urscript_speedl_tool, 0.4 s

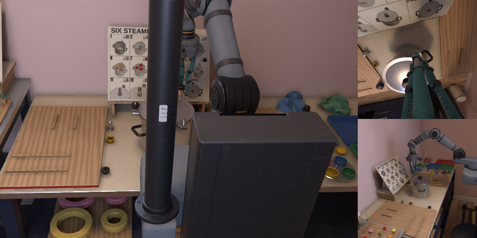R 53 656 1260, 0 100 1, 81 0 58, 28. Base. Camera 864, 4 54 84, 100 -7 0

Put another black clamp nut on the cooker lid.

speedl(in_tool([-0.003, 0.002, 0.006, 0.00, 0.00, 0.00]), a=5)
rq_move(209)
set_base([0.000, 0.000, 0.000])
